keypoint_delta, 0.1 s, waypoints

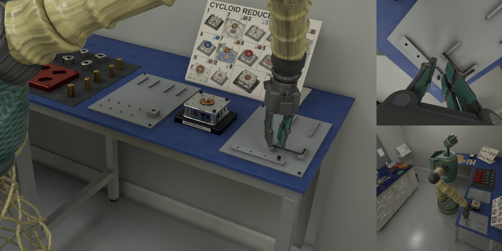R 267 661 1107, -1 100 1, 100 0 5, 22. Base. Camera 722, 2 50 87, 100 -5 0

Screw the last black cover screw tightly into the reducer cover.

R509514481503500493501500503 B500500499
